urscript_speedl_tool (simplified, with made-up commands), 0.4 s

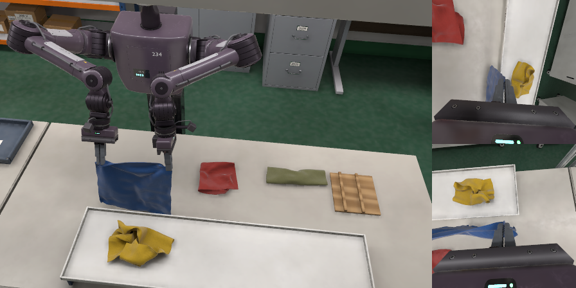R -362 1050 920, -4 89 -45, -100 0 8, 3. L -127 1053 903, 6 94 -35, -8 -34 -94, 2. Base. Camera 2130, 2 72 69, 100 -3 0

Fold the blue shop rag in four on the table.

right: speedl(in_tool([-0.124, 0.002, 0.026, 0.00, -0.14, 0.00]), a=5)
right: rq_move(242)
left: speedl(in_tool([0.002, -0.123, 0.035, 0.12, 0.00, 0.02]), a=5)
left: rq_move(249)
set_base([0.000, 0.000, 0.000])
